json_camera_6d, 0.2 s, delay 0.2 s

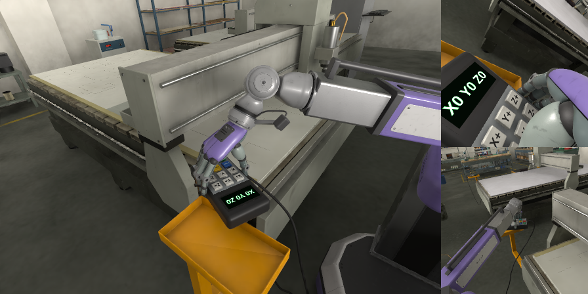R 10 78 542, 7 84 54, -86 32 -39, 93, tips 15 -8 123, 21 106 116, 4 105 123, -12 106 119, -28 99 100. Camera 548, -6 -83 -56
{"arm": {"position": [0.010, 0.078, 0.542], "rotation": [0.501, 0.437, -0.747, -0.862, 0.325, -0.389], "gripper": 0.093, "thumb": [0.015, -0.008, 0.123], "index": [0.021, 0.106, 0.116], "middle": [0.004, 0.105, 0.123], "ring": [-0.012, 0.106, 0.119], "little": [-0.028, 0.099, 0.100]}}

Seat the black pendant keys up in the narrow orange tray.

{"arm": {"position": [-0.006, 0.138, 0.479], "rotation": [0.737, 0.312, -0.599, -0.670, 0.448, -0.591], "gripper": 0.084, "thumb": [0.010, 0.025, 0.121], "index": [0.021, 0.090, 0.120], "middle": [0.005, 0.084, 0.124], "ring": [-0.012, 0.089, 0.122], "little": [-0.028, 0.100, 0.100]}}
